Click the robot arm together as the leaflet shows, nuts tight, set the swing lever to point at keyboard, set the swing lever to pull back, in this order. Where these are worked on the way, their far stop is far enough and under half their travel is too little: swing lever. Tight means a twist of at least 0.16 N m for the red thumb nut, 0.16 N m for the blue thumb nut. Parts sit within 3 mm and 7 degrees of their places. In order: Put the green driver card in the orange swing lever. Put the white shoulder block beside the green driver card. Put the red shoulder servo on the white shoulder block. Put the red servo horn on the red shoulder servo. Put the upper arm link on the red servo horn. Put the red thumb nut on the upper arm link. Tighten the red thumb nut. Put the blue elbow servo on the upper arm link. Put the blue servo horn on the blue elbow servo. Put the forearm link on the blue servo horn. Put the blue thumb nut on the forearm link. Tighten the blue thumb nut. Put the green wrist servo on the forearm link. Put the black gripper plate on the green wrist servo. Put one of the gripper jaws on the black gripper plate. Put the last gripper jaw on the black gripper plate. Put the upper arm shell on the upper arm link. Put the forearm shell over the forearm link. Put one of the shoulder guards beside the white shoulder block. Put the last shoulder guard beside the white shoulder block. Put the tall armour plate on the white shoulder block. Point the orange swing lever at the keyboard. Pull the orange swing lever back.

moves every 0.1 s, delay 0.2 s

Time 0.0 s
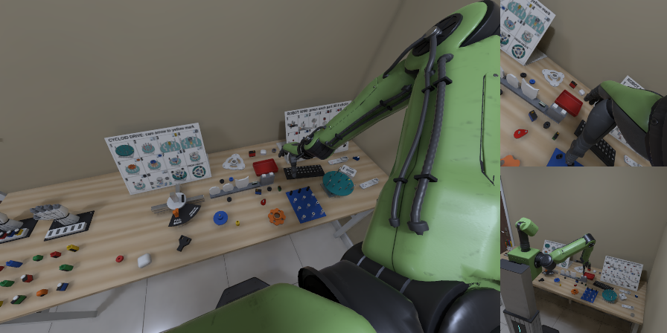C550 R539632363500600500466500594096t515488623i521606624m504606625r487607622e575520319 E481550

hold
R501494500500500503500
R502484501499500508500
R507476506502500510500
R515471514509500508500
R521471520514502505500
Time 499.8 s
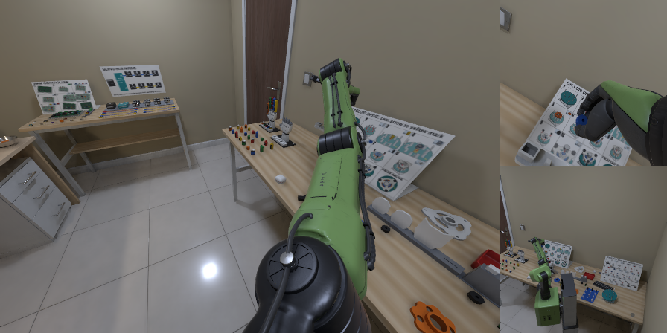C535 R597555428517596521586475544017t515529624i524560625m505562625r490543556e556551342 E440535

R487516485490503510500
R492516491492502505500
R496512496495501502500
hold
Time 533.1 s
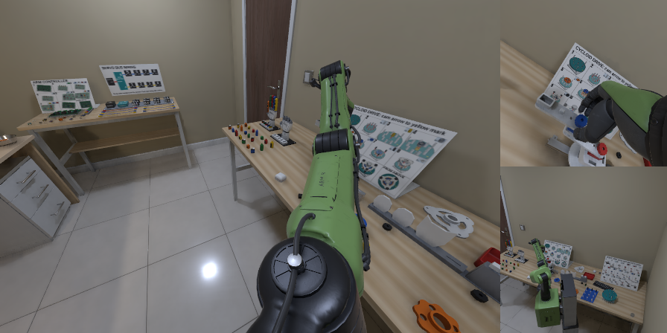C535 R589565419499600497583503555033t515523624i524571626m507571625r490540566e554551343 E440535

R501499499502455505500
R500500499506456504500
R500500499508456500500
R499500498509456495500
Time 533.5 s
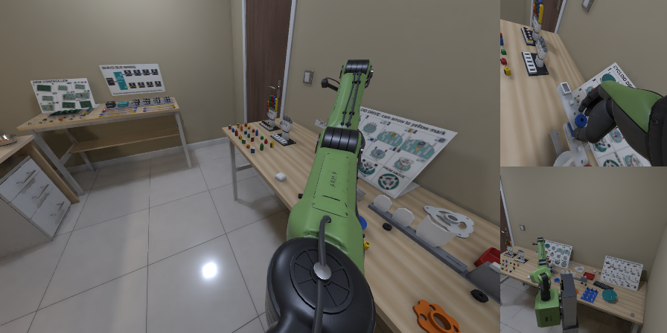C535 R589565419496600493533508594033t515523624i524571626m507571625r490540566e556549342 E440535

R498500497510457490500
R497499497510461487500
R498499498507475491500
R499500499
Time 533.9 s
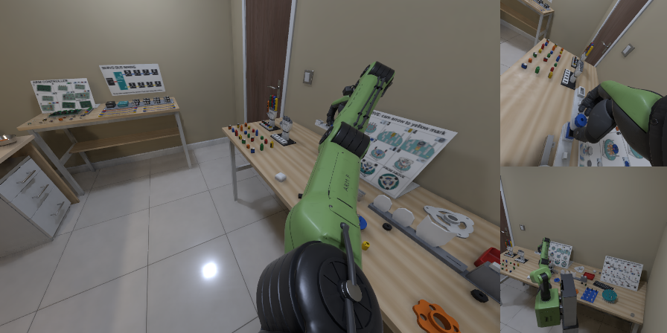C535 R589565419505600506472495596033t515523624i524571626m507571625r490540566e558548341 E440535

R500501499500499499500
hold
hold
Rt500505500i500494500m500495500
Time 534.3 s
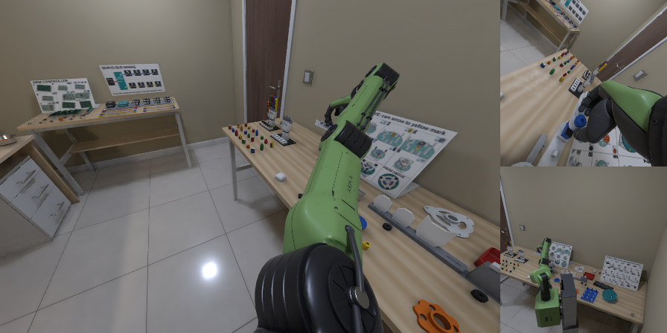C535 R589565419509599511457494590033t515523624i524571626m507571625r490540566e558547341 E440535

Ri500493500
Rt500505500i500493500m500495500
Rt500505500i500493500m500495500
Rt500504500i500493500m500495500
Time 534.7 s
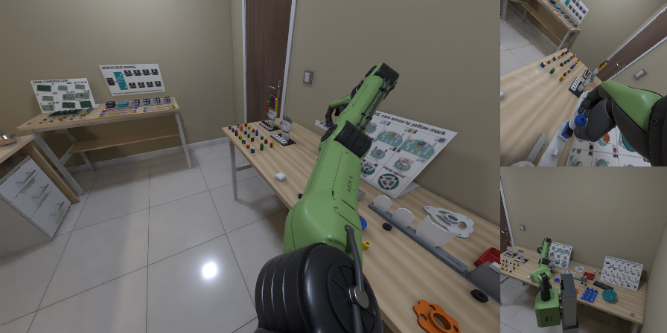C535 R589565419509599511457494590023t515527624i524564626m507566625r490540566e558547341 E440535

Rt500499500i500498499m500494500
Rt500504499i499495498m500498499
Rt501510497i498494498m499497498r500501498
Rt501516496i498491498m499495497r500500497
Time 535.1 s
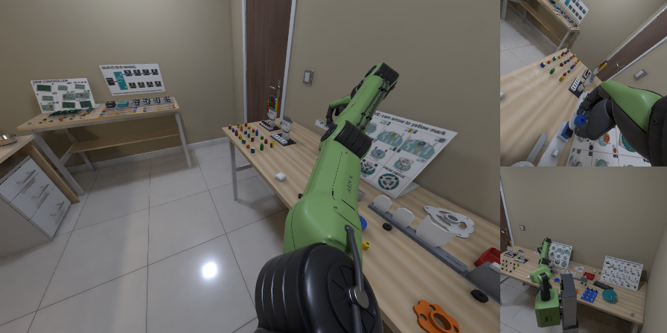C535 R589565419509599511458494590019t515528625i524561626m507562626r490540566e558547341 E440535

Rt501513497i499492498r500500497
R500499500500502501500t501512497r500500497
R500500500497511504500r500500497
R501500500494521507500t501513496i498491497r500500497
R501500501493526508500
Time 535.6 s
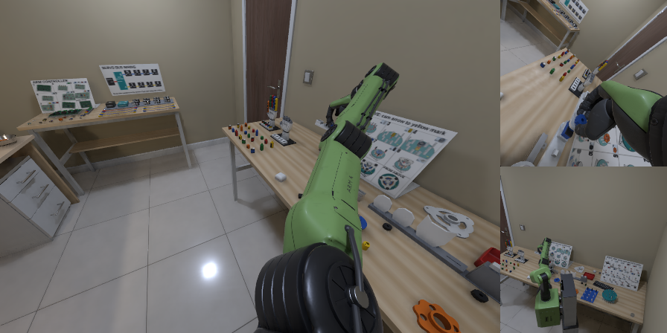C535 R589565419508599510460494591017t515530624i525561626m506562625r490540562e558548341 E440535

R502500501494528508500t503514496m500494498r500501497
R502500501494529506500
R501500500494530504500r500501498
R500500500494530501500r500501499
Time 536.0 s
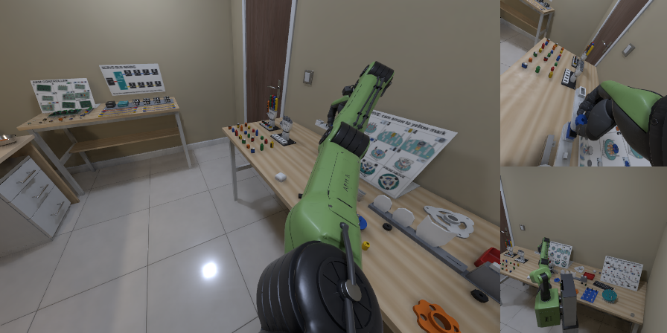C535 R589565419499600499497501600016t514530624i524561626m506562625r490541558e557548341 E440535

R500500500495529499500
R500499500496529497500
R500500500497530496500r500501499
R499500499499530496500
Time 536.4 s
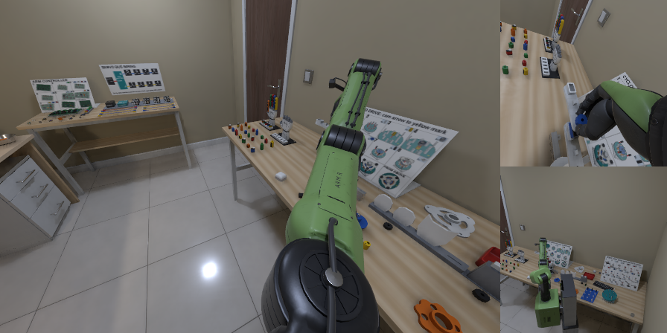C535 R589564419496600493538508592017t514530624i524561626m506562625r490542557e556550342 E440535

R499500499501529496500
R500499498503529497500
R500500498505530498500
R500500498507530500500
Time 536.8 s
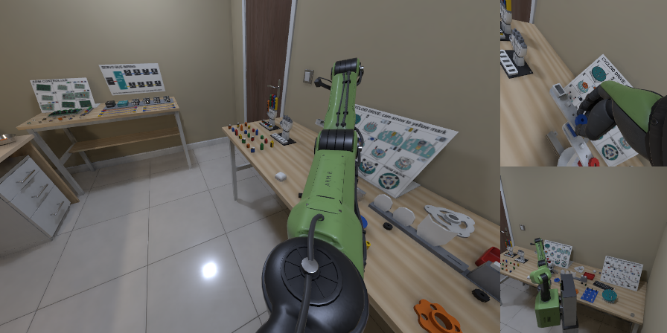C535 R589564419500600494573504568017t514530624i524561626m506562625r490543556e555551343 E440535

R500500497509529501500
R500500497510528501500
R499500497510526500500
R499500498507516500500
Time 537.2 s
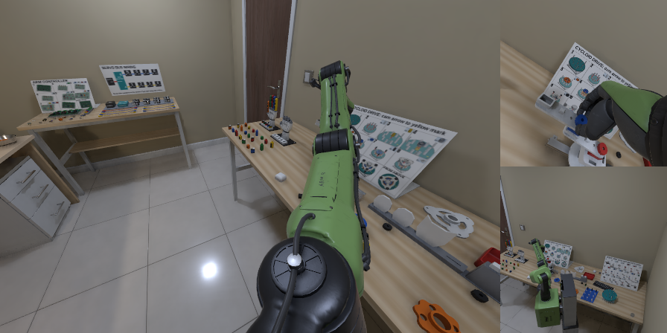C535 R589565419500600505595499531016t514530624i524561626m506561625r490543556e554552343 E440535

R500500499503506500500t503511497i499493498m500496499
Rt501504499i499498499m500499499
Rt500499500i500501500m500501500
Rt500498500i500502500m500502500
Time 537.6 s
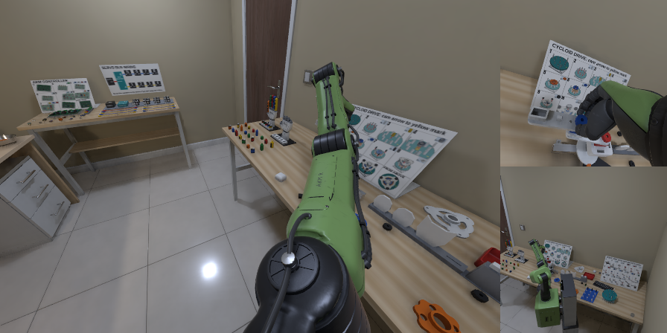C535 R589565419502599513599497512017t515530624i525561626m506562625r490543556e554552343 E440535

Rt500497500i500503500m500503500
Rt500496500i500504500m500504500
Rt500494500i499508499m500507500r500498504
Rt500497500r500499505
Rr500499505
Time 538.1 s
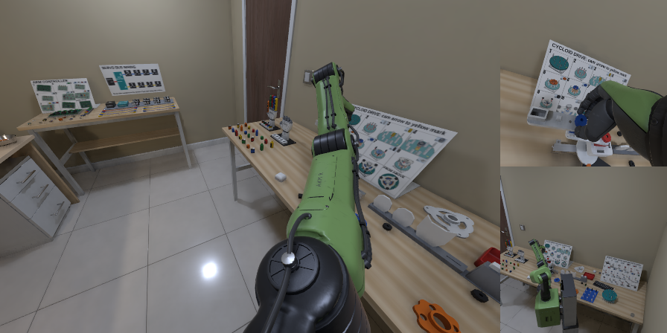C535 R589565419502599513599497512026t514525624i524566626m506566625r490543556e554552343 E440535

Ri500501500r500499506
R500499500499497500500r500499505
R500499501494483500500t501500500
R500499502488468500500
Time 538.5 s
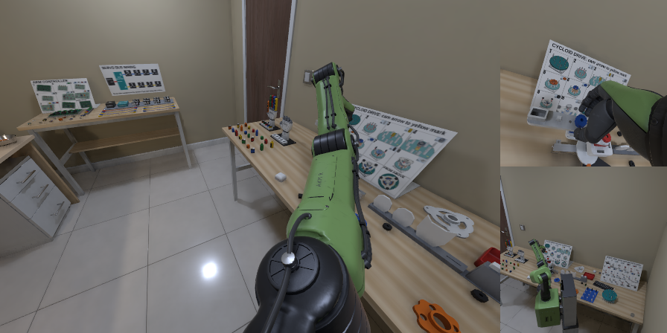C535 R589565419501599513599497513033t514523624i524571625m506571625r490541563e554552343 E440535

R500500502487459500500r500500501
R500500502489457501500
R500499502493456503500
R501498501497455505500
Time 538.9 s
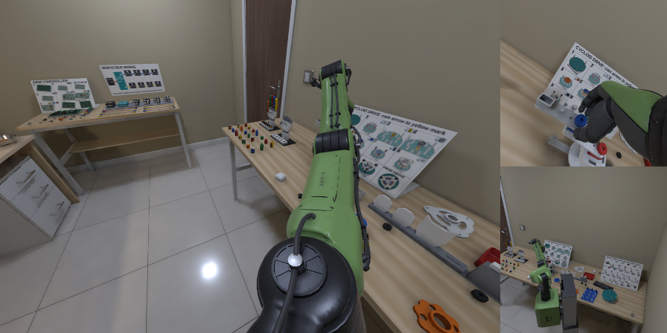C535 R589565419499600497583502556033t515523624i524571625m506571625r490541566e555551343 E440535

R501499500501455505500
R501500499505455504500
R500500498508456500500
R499499498509456495500
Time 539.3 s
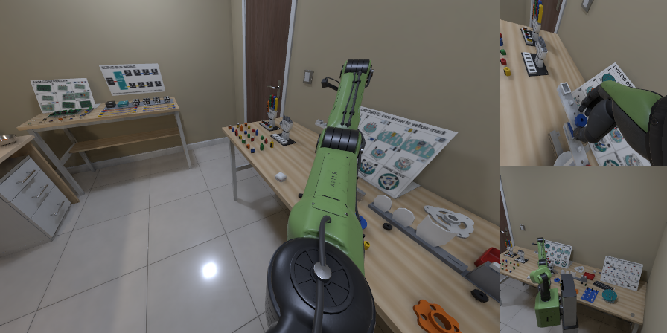C535 R589565419496600493533508594033t515523624i524571625m506571625r490541566e556549342 E440535

R497499498510457490500
R497500498510461487500t500504500i500496500m500497500
R498500498507475491500t500505500m500496500
Rt500505500i500495500m500496500
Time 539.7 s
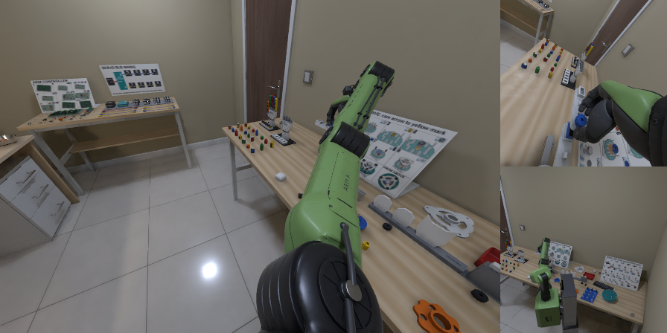C535 R589565419505600506472495596033t515523624i524571625m506571625r490541566e558548341 E440535

R500500499t500505500i500495500m500496500
Rt500504500i500495500m500496500
Rt500499500i500495500m500496500
Ri499500500m500496500
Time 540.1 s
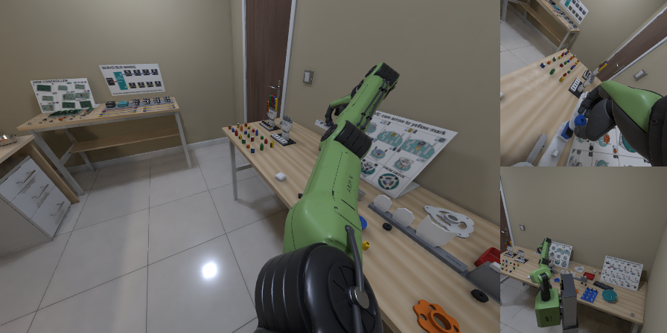C535 R589565419509599512457493590022t515528625i524564625m506565625r490541566e558547341 E440535

Rt500504499i500499500m500499500
Rt501511498i499496499m500498499r500500498
Rt501515497i499493498m500496498r500500497
R500500500499502500500t500510497i499495498r500500497
R500500500497511504500t500510497i499494498m500494498r500500497
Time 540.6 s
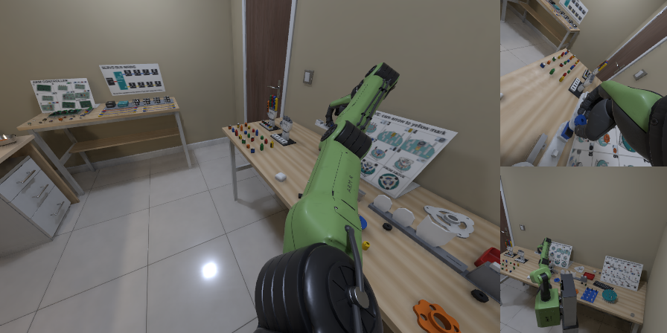C535 R589565419509599511458493590019t515529624i524563626m506563625r490541565e558547341 E440535

R501500501494521507500t501510497r500500497
R502500501493527509500r500500497
R502500501494528508500t502511498r500500497
R502500501494528506500t502513497i499493499m499493498r500501497
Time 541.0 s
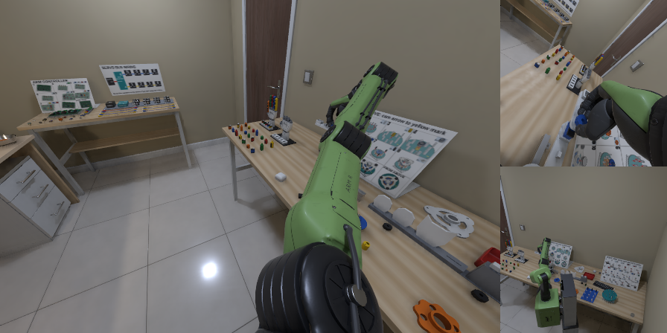C535 R589565419504600504477497597018t514530624i523562625m507563625r490541561e557548341 E440535

R501500501494529504500t503514496i499493498m499493497r500501497
R501500501494530501500t503514496i499492498
R500500500494529499500r500501499
R500500500496529497500r500501499
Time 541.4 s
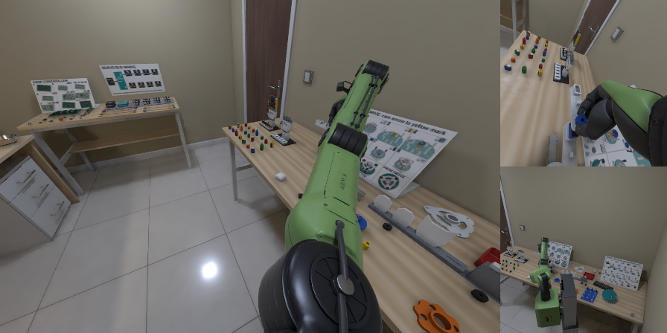C535 R589565419496600496518505598017t514530625i524562625m506562625r490542557e556549342 E440535

R499500500497530495500
R499500499499530495500
R499500499501530496500
R500500498504529497500
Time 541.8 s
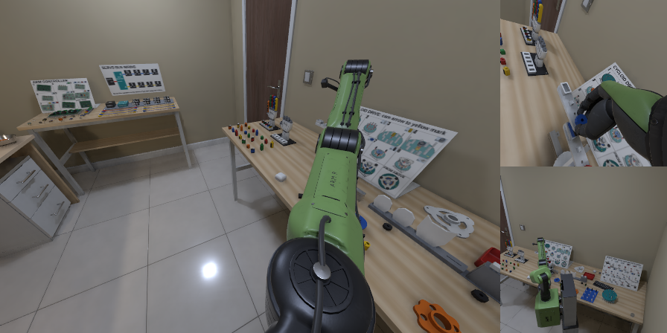C535 R589565419498600492558508581017t515530625i524562625m506562624r490543556e555551343 E440535

R500500498506529498500
R500500498508529500500
R500500497509529500500t502515495m500495498r500501500
R500500497510529500500
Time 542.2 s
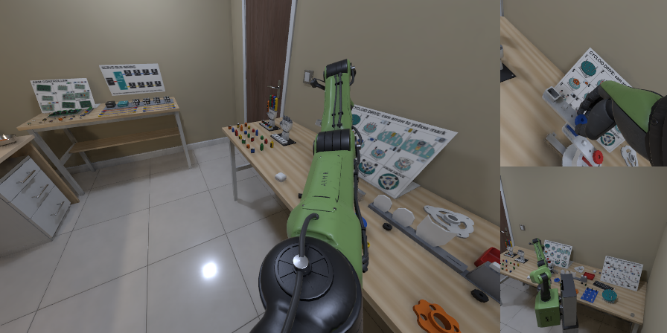C535 R589565419500600498586501551017t515530625i524562626m506562624r490543556e554552343 E440535

R500500497510526501500
R500500498507517501500
Rt502511497i499494498m500496499
Rt501504499i500498499m500499499
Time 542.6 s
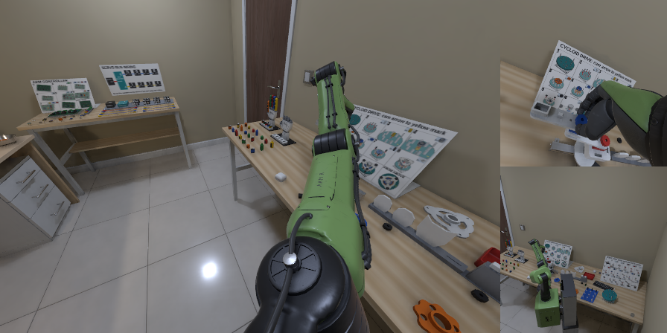C535 R589565419501599512599497515017t515530624i524562626m506562624r490543556e554552343 E440535

Rt500499500i500501500m500501500
Rt500498500i500502500m500502500
Rt500497500i500503500m500503500
Rt500496500i500504500m500504500
Rt500495500i499507500m500505501r500498504
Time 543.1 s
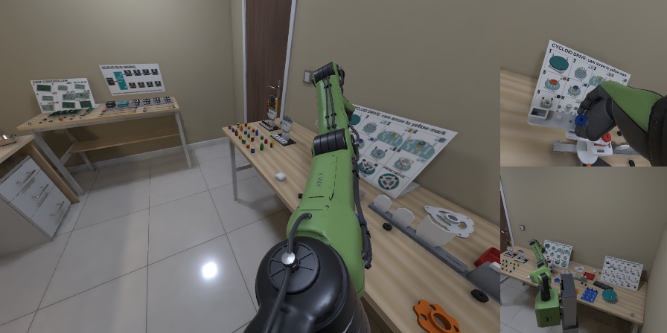C535 R589565418501599513599497512022t515527624i524564626m506564624r490543556e554552343 E440535

Rm500504501r500497506
Rm500503501r500497507
Rr500499505
R500500500499497500500r500500504
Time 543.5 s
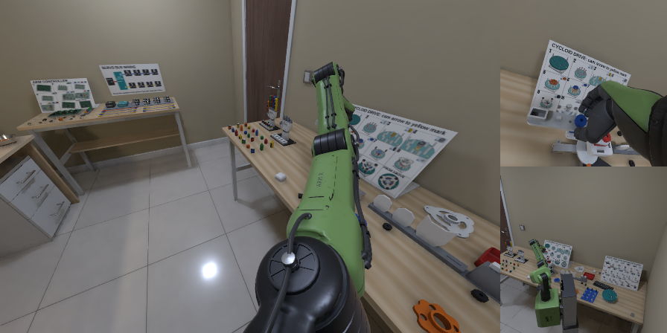C535 R589565418501599513599497512033t515523624i523571626m506570625r490540562e554552343 E440535

R500499501493483500500
R500499502488468499500
R500499503487459500500i500499500
R500500502489456501500
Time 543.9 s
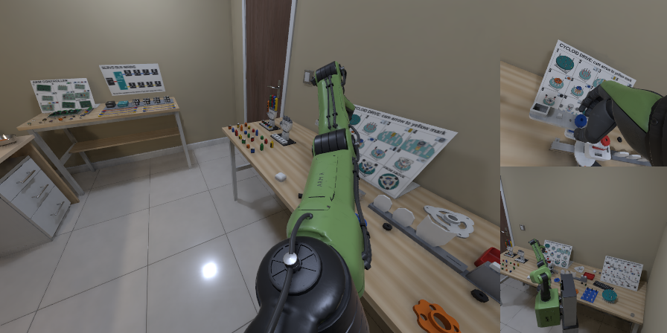C535 R589565419500600504594499535034t515522624i523571626m506570626r490540566e554552343 E440535

R500499501493456503500
R501499500497455505500
R501499500502455505500
R501500499506456504500
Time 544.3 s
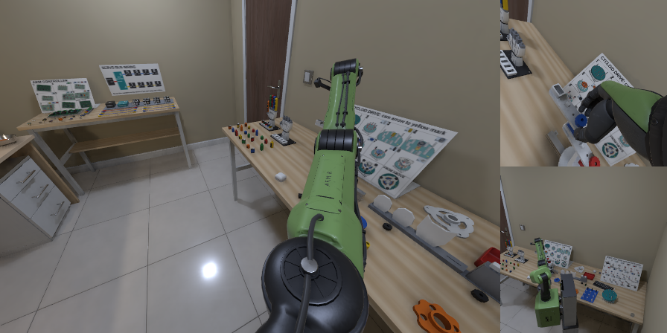C535 R589565419497600492555509583033t515522624i523570626m506570626r490540566e555550343 E440535

R500500498508456500500
R499500498509456495500
R497499498510457490500
R497499498510461487500
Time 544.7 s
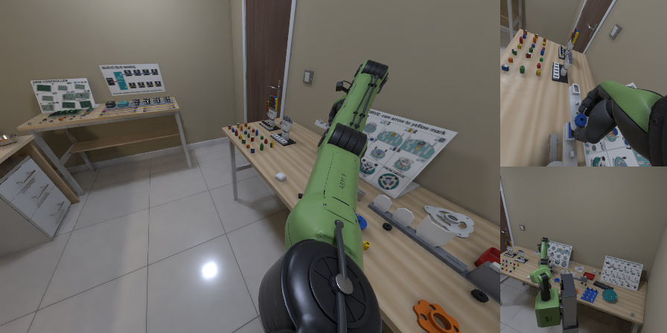C535 R589565419499600500494500600033t515522624i523570626m506570626r490540566e557548341 E440535

R498500498507475491500
R499500499503490496500
R500500499
hold
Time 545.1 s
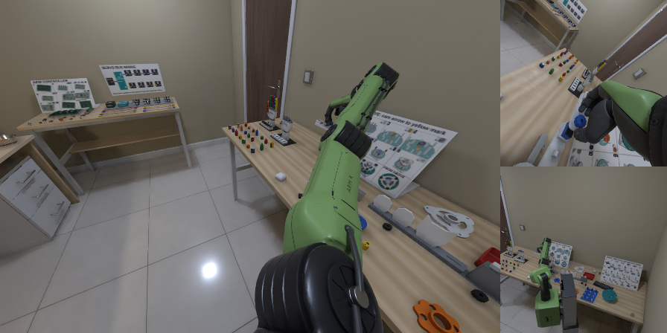C535 R589565419509599512457493590033t515522624i523570626m506570626r490540566e558547341 E440535

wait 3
R500501499
hold
R500500499500500500500
hold
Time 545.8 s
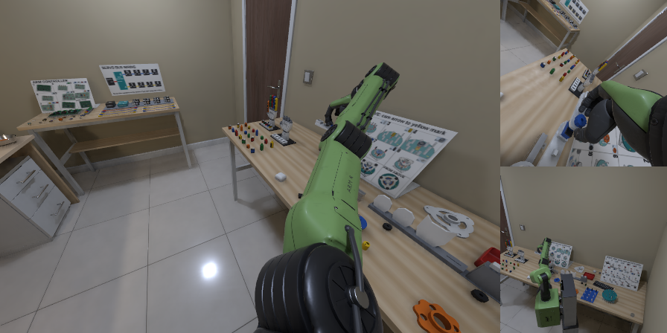C535 R589565419509599511457494590033t515522624i523570626m506570626r490540566e558547341 E440535

hold
Rt500505500i500494500m500494500
hold
Rt500505500i500494500m500494500
Rt500504500i500494500m500494500
Rt500504500i500494500m500494500
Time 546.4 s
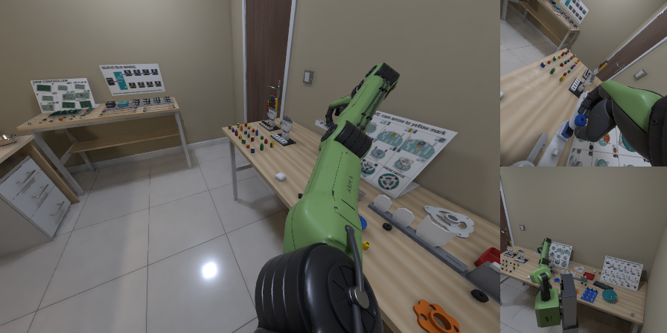C535 R589565419509599511457494590023t515527624i523565626m506564626r490540566e558547341 E440535

Rt500504500i500499499m500499499
Rt501504499i500496498m500497498
Rt501509497i499494498m500495497r500500498
Rt502513496i499491498m500492497r500500497
Rt501513496r500500497
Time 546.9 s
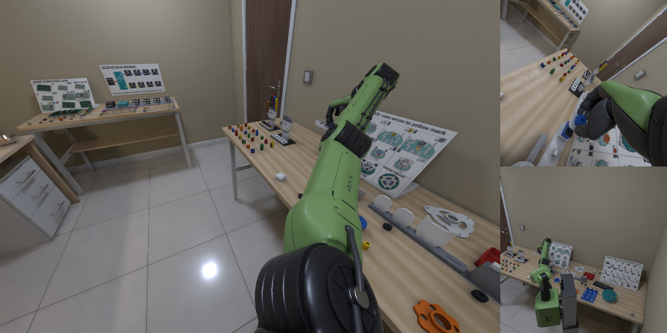C535 R589565419509599511457494590018t515529624i524562625m506562625r490540565e558547341 E440535

R500500500498506502500t501513496m500492497r500500497
R501500500495517506500r500500497
R502500501494525508500i498492497r500500497
R502500501494528509500
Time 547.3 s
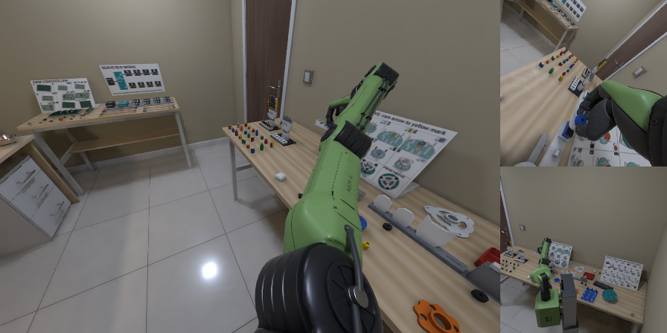C535 R589565419506600507467495594017t514530624i525561626m506562625r490540561e558548341 E440535

R502500500493529507500t503513496r500501497
R501499500493529505500
R500499500494529502500
R500500500495529500500t501514496m500494498r500501499
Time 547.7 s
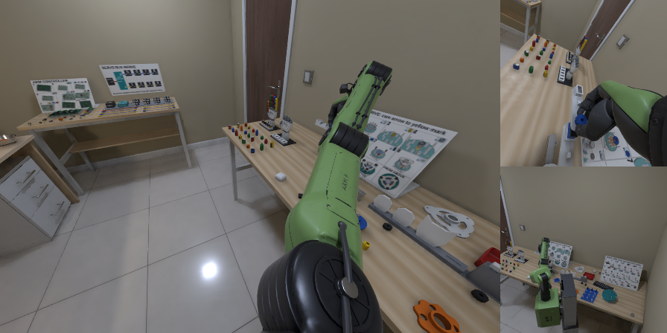C535 R589565419497600497508503600017t515530624i524561625m506561625r490541557e557549341 E440535

R499500500495530498500
R499499500496530496500
R499499500498529495500r500501499
R499500499501529496500
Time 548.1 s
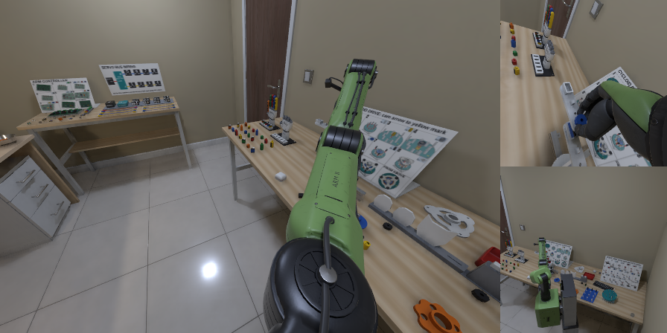C535 R589565419497600492548509587017t515529624i524561625m506561625r490542557e555550342 E440535

R499500498503530497500
R499499498505530498500
R499500498507529499500
R500500497508529499500
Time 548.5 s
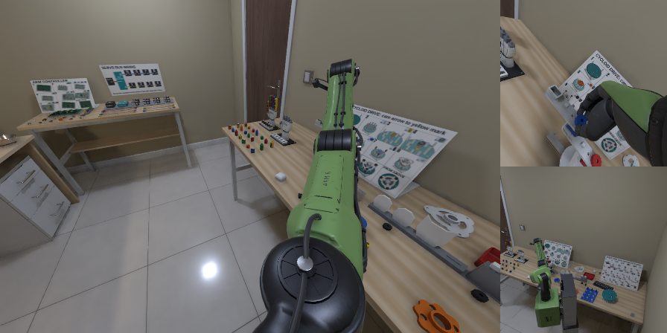C535 R589565419499600496581503559017t515529624i524561625m507561625r490543556e554551343 E440535

R500500497510529500500
R499500497511528501500
R499500498509522501500
R499500498505511500500
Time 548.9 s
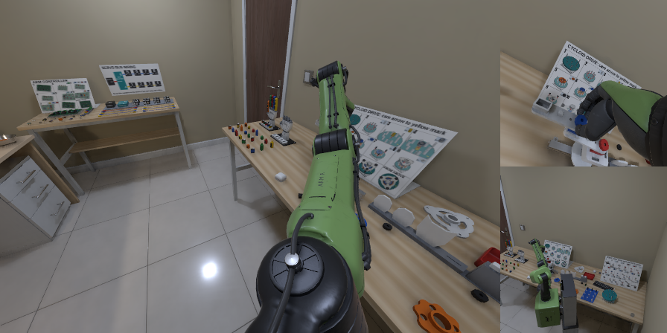C535 R589565419500600509598498522017t514529624i524561625m507561625r490543556e554552343 E440535

Rt501508498i499496499m500497499
Rt500499500i500499500m500499500
Rt500498500i500501500m500501500
Rt500497500i500503500m500503500
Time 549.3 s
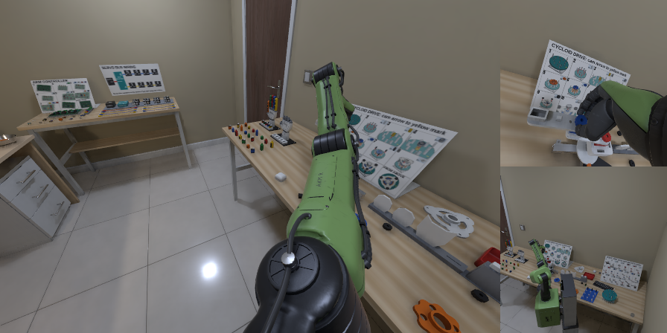C535 R589565418501599513599497512018t514528624i524562626m507561625r490543556e554552343 E440535

Rt500497500i500504500m500504500
Rt500495500i500508500m500508500r500499502
Rt501497500r500498506
Rr500497507
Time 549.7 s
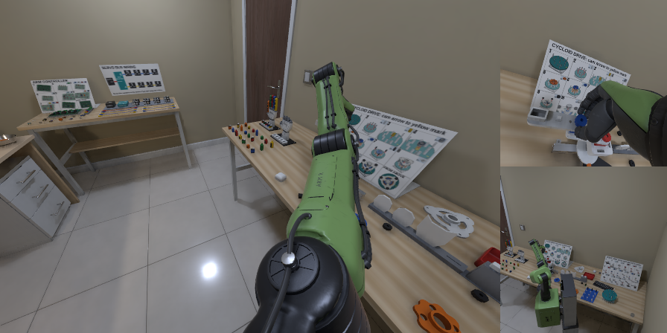C535 R589565418501599513599497512027t514524624i524567626m507566625r490543556e554552343 E440535

Rr500498506
Rr500500504
R500499501497491500500r500500503
R500499502490475500500
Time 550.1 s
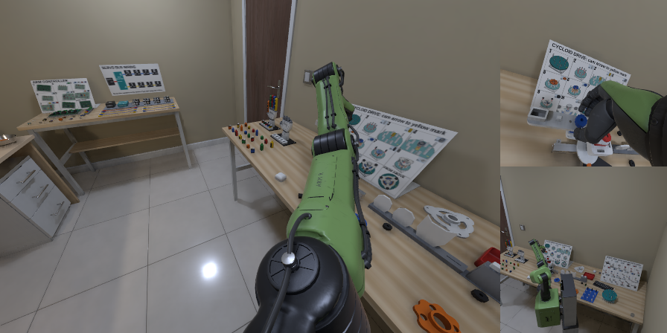C535 R589565418501599513599497512033t515523624i524571626m507570625r490540564e554552343 E440535

R501499502486462500500
R501499502487457500500
R501499502491456502500
R500499501495456504500
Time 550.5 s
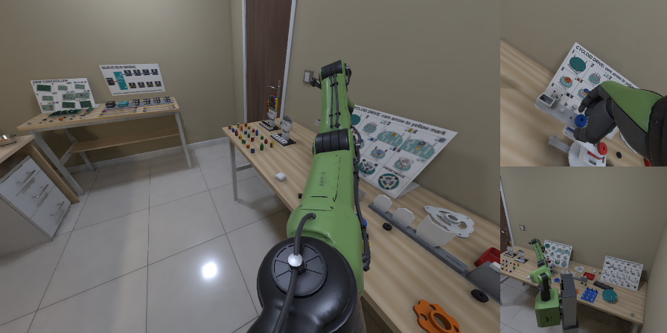C535 R589565419499600497583503555033t515523624i524571626m507570625r490540566e554552343 E440535

R501499500500455505500
R501499499504455505500
R500500498507456502500
R499500498509456497500
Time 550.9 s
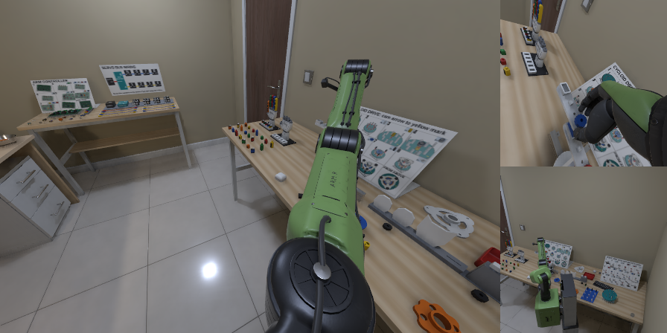C535 R589565419496600493533508594033t515523624i524571626m507570625r490540566e556549342 E440535

R498500498510456492500
R497500497510457488500
R498500497508467489500t500505500i499494500m500496500
R499500498504484494500
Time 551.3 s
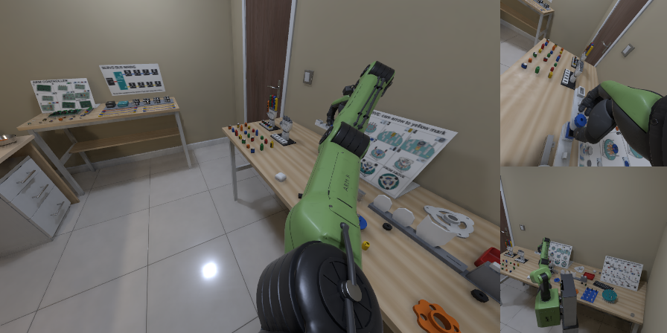C535 R589565419505600506471495596033t515523624i524571626m507570625r490540566e557548341 E440535

R500500499501496498500i500494500m500496500
R500500500t500504500i500494500m500496500
Ri500494500m500496500
Rt500504500i500499499m500496500
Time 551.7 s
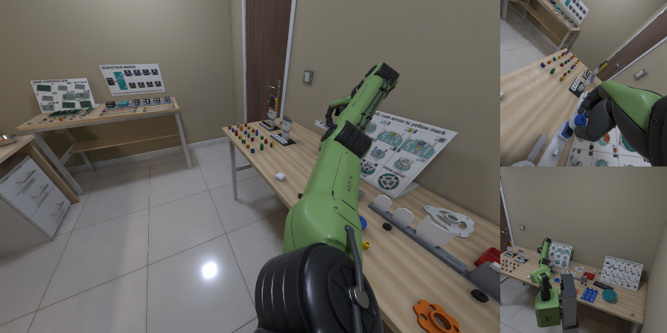C535 R589565419509599511457494590022t515528624i524564626m507565625r490540566e558547341 E440535

Rt500499500i500500499m500498500
Rt500505499i499494499m500498499
Rt501510497i499491498m499496498r500500497
hold
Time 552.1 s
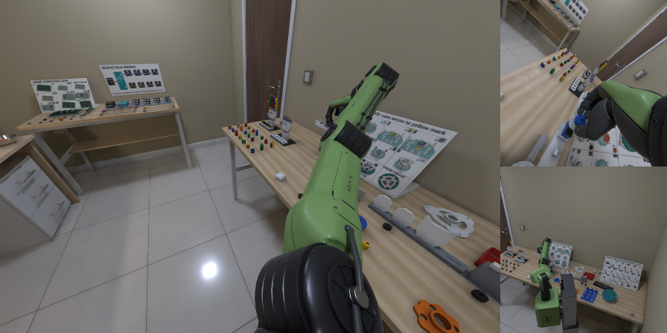C535 R589565419509599511457494590020t515528624i524563626m507563625r490540566e558547341 E440535

R501500500499506502500t501510498r500500497
R501500500496516506500m500496499r500500497
R501500501494524509500
R501500501493528509500t502510497i498492498r500500497
